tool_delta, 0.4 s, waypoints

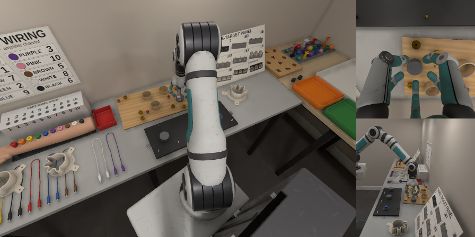R 17 738 722, 0 100 -1, -88 1 48, 58, tips 0 -37 146, 35 -11 146, 22 30 147, -22 30 146, -35 -11 146. Base. Head -37 54. Camera 816, 0 81 59, 100 0 0

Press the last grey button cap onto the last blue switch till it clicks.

R486516505499499500499t500500500i500500500m500500500r500500500l500500500 B500500500 E501499
